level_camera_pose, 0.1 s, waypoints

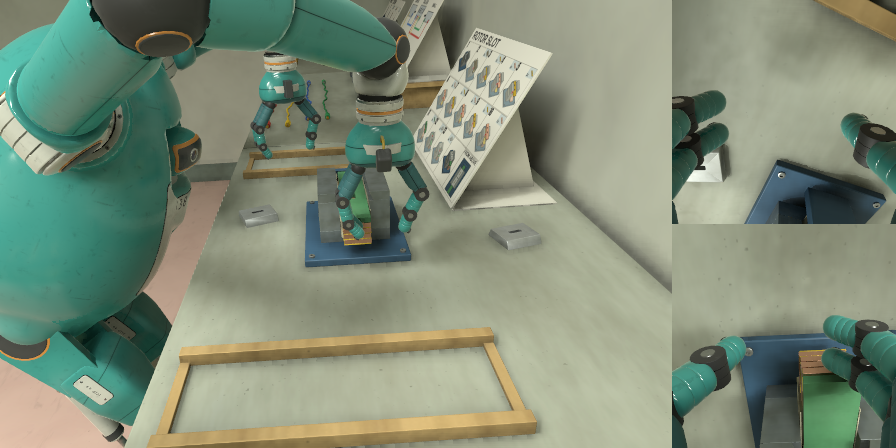R 47 322 676, 0 100 0, -100 0 -4, 48, tips 0 -33 146, 12 32 147, -12 32 147. L -110 308 1020, 0 100 0, 93 0 38, 72, tips 0 46 145, 12 -44 147, -12 -44 147. Base. Camera 401, -2 43 90, 100 5 0
R512581419500600500400500496048t500500500i500500500m500500500 L473577505500600500593500538072t500500500i500500500m500500500 B500500500

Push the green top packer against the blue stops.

R513586419500600500400500496049i500501500m500501500 L473577505500600500593500538073
